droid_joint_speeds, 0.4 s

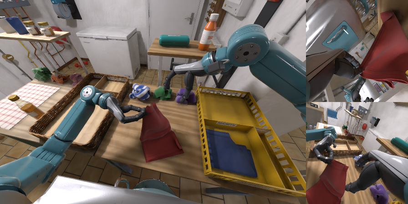R joints 84 35 -61 113 83 -73 38, 437 -27 294, -23 24 -94, 73 68 -1, 72, tips 15 3 125, 21 91 126, 4 91 125. L joints 22 31 -13 110 121 -85 -155, 380 86 232, 36 -93 -3, 93 36 5, 0, tips 19 -46 122, 22 -59 127, 4 -48 122. Torso joints 308. Base. Head 9 49. Camera 145 11 561, 65 10 -75, 15 -99 0

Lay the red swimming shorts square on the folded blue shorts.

[-0.05, -0.39, -0.01, -0.70, 0.32, 0.02, -0.75, 0.25, 0.000, 0.000, 0.000, 0.000, 0.000, 0.000, 0.000, 0.000, 0.000, 0.00, 0.00, 0.00, 0.00, 0.00, 0.00, 0.00, 1.00, 0.000, 0.000, 0.000, 0.000, 0.000, 0.000, 0.000, 0.000, 0.000, 0.000, 0.000, 0.000, 0.000, 0.00, 0.00]
